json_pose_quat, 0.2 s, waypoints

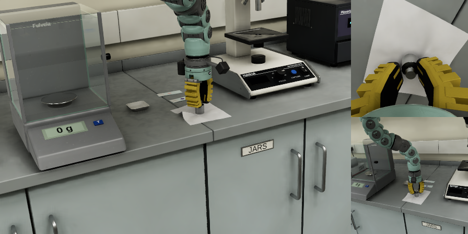R 341 -41 35, -1 1 -100, -51 86 1, 21. Camera -857 555 496, 86 -37 -35, -42 -91 -6
{"arm": {"position": [0.341, -0.041, 0.035], "rotation": [0.003, 0.266, -0.964, -0.005], "gripper": 0.021}}

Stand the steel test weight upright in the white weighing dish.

{"arm": {"position": [0.341, -0.042, 0.035], "gripper": 0.000}}
